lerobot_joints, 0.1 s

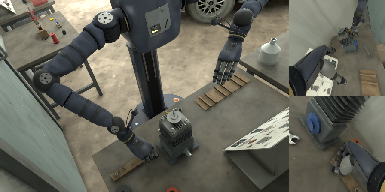R joints 72 75 -115 107 31 -15 49, 456 -333 7, 5 3 -100, 90 44 5, 12, tips 17 28 106, 17 66 108, 7 43 74, -10 40 66, -22 39 59. L joints 84 57 -87 126 83 -43 9, 440 75 248, 3 -19 -98, -47 87 -18, 96, tips 15 14 122, 21 -109 123, 4 -109 124, -13 -109 121, -28 -107 100. Torso joints 697. Base. Camera 896 -456 894, -63 25 -74, 52 84 -16
{"right_j1.pos": 71.8, "right_j2.pos": 74.5, "right_j3.pos": -115.5, "right_j4.pos": 106.8, "right_j5.pos": 31.1, "right_j6.pos": -15.2, "right_j7.pos": 48.6, "right_grip.pos": 12, "right_thumb_x.pos": 17.0, "right_thumb_y.pos": 28.0, "right_thumb_z.pos": 106.2, "right_index_x.pos": 17.4, "right_index_y.pos": 66.1, "right_index_z.pos": 107.6, "right_middle_x.pos": 6.6, "right_middle_y.pos": 43.5, "right_middle_z.pos": 73.7, "right_ring_x.pos": -9.7, "right_ring_y.pos": 40.5, "right_ring_z.pos": 65.8, "right_little_x.pos": -21.5, "right_little_y.pos": 39.2, "right_little_z.pos": 59.2, "left_j1.pos": 84.3, "left_j2.pos": 56.9, "left_j3.pos": -86.9, "left_j4.pos": 125.6, "left_j5.pos": 82.8, "left_j6.pos": -43.0, "left_j7.pos": 9.4, "left_grip.pos": 100, "left_thumb_x.pos": 15.3, "left_thumb_y.pos": 14.4, "left_thumb_z.pos": 121.7, "left_index_x.pos": 21.3, "left_index_y.pos": -108.5, "left_index_z.pos": 123.1, "left_middle_x.pos": 3.7, "left_middle_y.pos": -108.9, "left_middle_z.pos": 123.9, "left_ring_x.pos": -12.8, "left_ring_y.pos": -109.4, "left_ring_z.pos": 120.8, "left_little_x.pos": -27.9, "left_little_y.pos": -106.8, "left_little_z.pos": 100.0, "t1.pos": 696.8, "forward.pos": 0.0, "left.pos": 0.0, "turn_left.pos": 0.0}

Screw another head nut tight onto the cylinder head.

{"right_j1.pos": 71.4, "right_j2.pos": 74.4, "right_j3.pos": -115.2, "right_j4.pos": 106.5, "right_j5.pos": 30.7, "right_j6.pos": -15.0, "right_j7.pos": 48.9, "right_grip.pos": 13, "right_thumb_x.pos": 17.1, "right_thumb_y.pos": 28.1, "right_thumb_z.pos": 106.2, "right_index_x.pos": 17.2, "right_index_y.pos": 66.3, "right_index_z.pos": 107.9, "right_middle_x.pos": 6.6, "right_middle_y.pos": 43.7, "right_middle_z.pos": 73.4, "right_ring_x.pos": -9.8, "right_ring_y.pos": 40.4, "right_ring_z.pos": 65.5, "right_little_x.pos": -21.5, "right_little_y.pos": 39.5, "right_little_z.pos": 58.7, "left_j1.pos": 84.2, "left_j2.pos": 56.8, "left_j3.pos": -86.9, "left_j4.pos": 125.6, "left_j5.pos": 82.8, "left_j6.pos": -43.0, "left_j7.pos": 9.4, "left_grip.pos": 100, "left_thumb_x.pos": 15.4, "left_thumb_y.pos": 14.5, "left_thumb_z.pos": 121.7, "left_index_x.pos": 21.4, "left_index_y.pos": -108.5, "left_index_z.pos": 123.2, "left_middle_x.pos": 3.7, "left_middle_y.pos": -108.9, "left_middle_z.pos": 123.8, "left_ring_x.pos": -12.8, "left_ring_y.pos": -109.6, "left_ring_z.pos": 120.7, "left_little_x.pos": -28.1, "left_little_y.pos": -107.2, "left_little_z.pos": 99.4, "t1.pos": 696.8, "forward.pos": 0.0, "left.pos": 0.0, "turn_left.pos": 0.0}
